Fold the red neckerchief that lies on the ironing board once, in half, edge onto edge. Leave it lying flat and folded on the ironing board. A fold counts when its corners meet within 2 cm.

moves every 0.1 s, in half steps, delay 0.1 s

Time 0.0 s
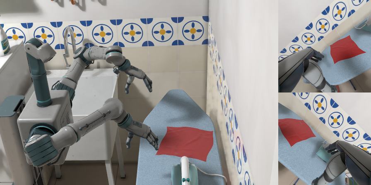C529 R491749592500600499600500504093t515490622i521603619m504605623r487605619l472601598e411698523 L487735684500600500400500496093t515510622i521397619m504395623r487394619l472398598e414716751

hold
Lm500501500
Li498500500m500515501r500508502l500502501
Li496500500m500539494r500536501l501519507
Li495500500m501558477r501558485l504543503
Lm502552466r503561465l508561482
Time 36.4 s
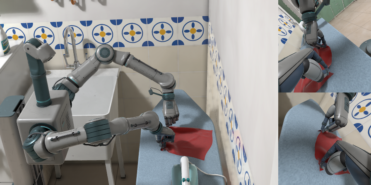C529 R514790645501600493571504571000t515541621i517552620m507533575r492528567l483531559e453709563 L521783676500600508493492599000t515458621i517444621m507468570r492471564l483469557e448699715

R505510503m500500496r500500497l501500499
R505510503499502502500r500500498
R503508502497502501500
hold
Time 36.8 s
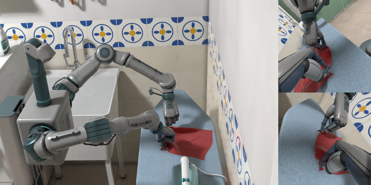C529 R515790645500600493572505570000t515542621i517552620m507533571r492528564l483531557e453709564 L521783676500600508493492599000t515458621i517444621m507468570r492471564l483469557e448699715

hold
R502510501
hold
R502508501
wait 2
R502502501t502510496i501492497l500500501
R502500501502500501500t501501499i500501500m500500503r499500502l500500502
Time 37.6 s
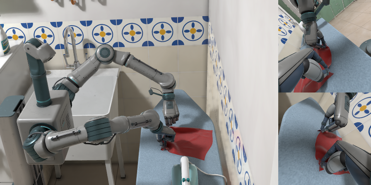C529 R515790646500600492572506569000t514542621i517552620m507533571r492528564l483531556e454709565 L521783676500600508493492599000t515458621i517444621m507468570r492471564l483469557e448699715

R501496498502502501500t501486501i499514503m500501510r499502509l500500508
R497488496502502501500t501478501i498522503m500502513r499501508l500501509
R494474490503502499500t500479501i498520502m500501507l500500507
R491462483505502498500m499503508r500501503
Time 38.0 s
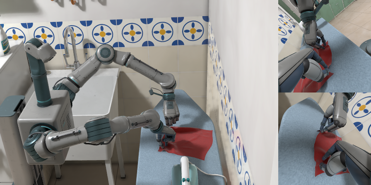C529 R515790645499600492572506569000t515536622i517560622m507533577r492529570l483531561e453708564 L521784676500600508493492599000t515458621i517444621m507468570r492471564l483469557e448699715

R486458472505502498500m500501503r500501503l500500502
R480456462504502500500m500501503r500501503l500501502
R474456449506502501500m500501502r500501503l500501502
R469458444506502501500l500501505
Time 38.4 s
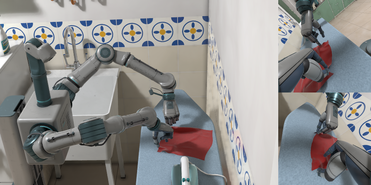C529 R512782641500600496574503568021t515520622i515576623m506536585r492530575l482531566e448704555 L521783676500600508493492599000t515458621i517444621m507468570r492471564l483469557e448699715

R469464444
R476474452502502501500l500501502
R487488474l500500501
R495498493
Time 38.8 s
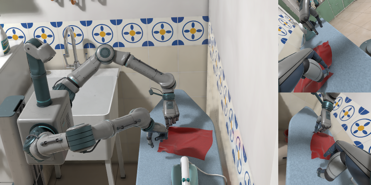C529 R506772628500600500575500566022t515519622i515576623m506537587r492531578l482532570e440701542 L521783676500600508493492599000t515458621i517444621m507468570r492471564l483469557e448699715

Rl500500501
hold
hold
R502498501
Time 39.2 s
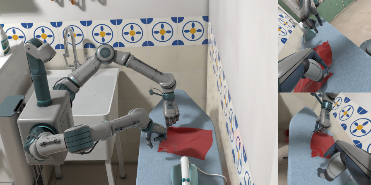C529 R505772627500600500575500566022t515519622i515576623m506537587r492531578l482532570e439701541 L521784676500600508493492599000t515458621i517444621m507468570r492471564l483469557e448699715

R507496504502500497500
R516490509507500492500
R526482515511500485500
R534474521514500478500
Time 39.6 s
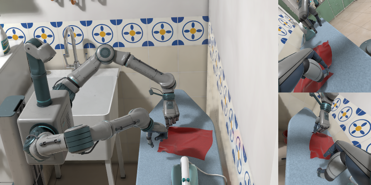C529 R507771628502600502575497566022t515519622i515576623m506537587r492531578l482532570e439702542 L521783676500600508493492599000t515458621i517444621m507468570r492471564l483469557e448699715

R539464529519500474500e506512497
R541454537526496471500
R538446542528492470500
R529438546531488469500e506518497
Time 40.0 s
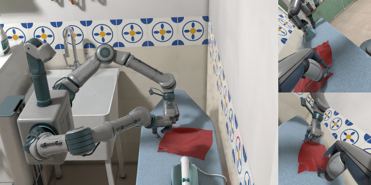C529 R516763635521596517571474565022t515519622i515576623m506537587r492531578l482532570e440704541 L521783676500600508493492599000t515458621i517444621m507468570r492471564l483469557e448699715

R517430551534480468500e507520495
R502430554534474471500e508522493
R485432551533466473500e508526493
R466444548529458477500e508530490
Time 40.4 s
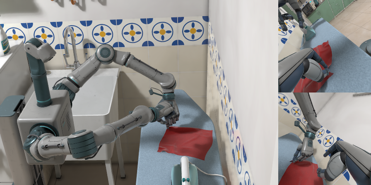C529 R520748647537583543553444564022t515519622i515576623m506537587r492531578l482532570e442707541 L521783676500600508493492599000t515458621i517444621m507468570r492471564l483469557e448699715

R453460540520454484500e509532491
R443478528510452490500e510532494
R436502517498450495500e508532493
R439524503487454499500e507528495
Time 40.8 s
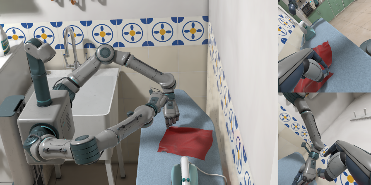C529 R512738657531570564525429566022t515519622i515576623m506537587r492531578l482532570e444713539 L521783676500600508493492599000t515458621i517444621m507468570r492471564l483469557e448699715

R447544489475460504500e506524497
R461556476466468508500e510522503
R477564467460478510500e508520502
R491566463457490511500e509518505
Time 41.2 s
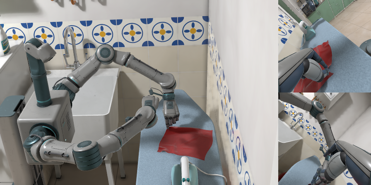C529 R497746655507581558501442581022t515519622i515576623m506537587r492531578l482532570e445718539 L521783676500600508493492599000t515458621i517444621m507468570r492471564l483469557e448699715

R505562459456500512500e510516508
R515556456457508511500e508512507
R522550457459512507500e506510506
R522542460463516505500e507506508
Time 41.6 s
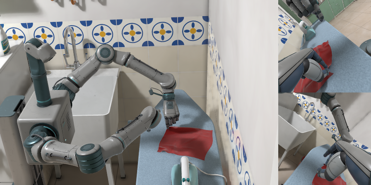C529 R497759646499594534502466594022t515519622i515576623m506537587r492531578l482532570e447722540 L521784676500600508493492599000t515458621i517444621m507468570r492471564l483469557e448699715

R526532462469518503500e504506505
R524526465474518502500e504506505
R521522471479516500500e504506505
R517514477485512498500e504504505
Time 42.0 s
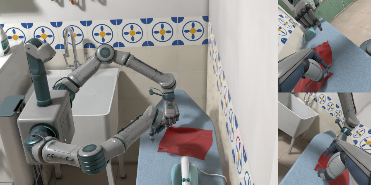C529 R503769636498600506516494599022t515519622i515576623m506537587r492531578l482532570e448724541 L521784676500600508493492599000t515458621i517444621m507468570r492471564l483469557e448699715

R512506486489508499500e503500504
R506504494494504499500e500502500
hold
hold
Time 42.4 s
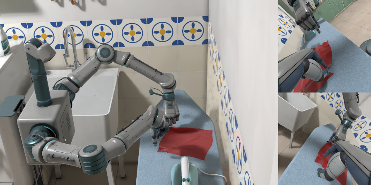C529 R506771632499600498522502597022t515519622i515576623m506537587r492531578l482532570e449725542 L521783676500600508493492599000t515458621i517444621m507468570r492471564l483469557e448699715

R500500500
hold
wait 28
R502502513500502500500 L499500502498498499500
R507508529 L500500504497496498500
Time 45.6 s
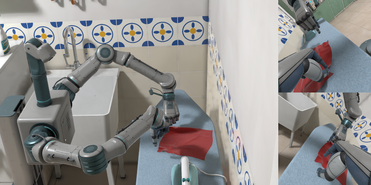C529 R506771632499600498523502597022t515519622i515576623m506537587r492531578l482532570e449725542 L521783676500600508493492599000t515458621i517444621m507468570r492471564l483469557e448699715

R511516545 L501498510496494500500
R514526553500502500500 L502498513494494499500
R512538548500504500500 L502500513494492499500
R510546540500504500500e516518532 L500498512493490501500
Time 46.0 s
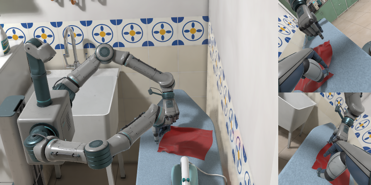C529 R508775641499600498524503597022t515519622i515576623m506537587r492531578l482532570e453725549 L521783678500600505489495599000t515458621i517444621m507468570r492471564l483469557e446700718

R505544524e512522520 L500498509493492501500
R501534510501502498500e507520508 L501498507496496500500
R501518503 L500500504498498499500
hold
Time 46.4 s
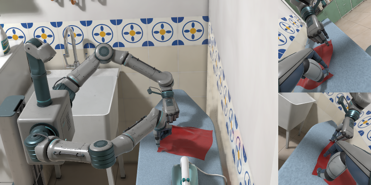C529 R509784647499600497526503597022t515519622i515576623m506537587r492531578l482532570e455729554 L521783680500600500483500599000t515458621i517444621m507468570r492471564l483469557e445700721

hold
hold
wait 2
R500506500
R499514502
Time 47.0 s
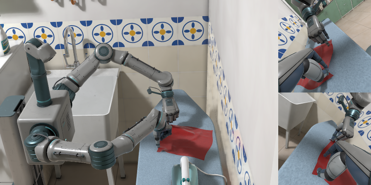C529 R509784647499600498526502597022t515519622i515576623m506537587r492531578l482532570e455729554 L521783680500600500483500599000t515458621i517444621m507468570r492471564l483469557e445700721

R499518502498500499500
R500518500
R500514500
R500510500
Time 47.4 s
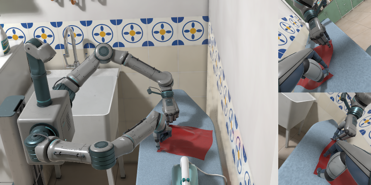C529 R509788647500600497526503596022t515519622i515576623m506537587r492531578l482532570e456730554 L521783680500600500483500599000t515458621i517444621m507468570r492471564l483469557e445700721

R500506500
hold
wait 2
R500502500
R500504500
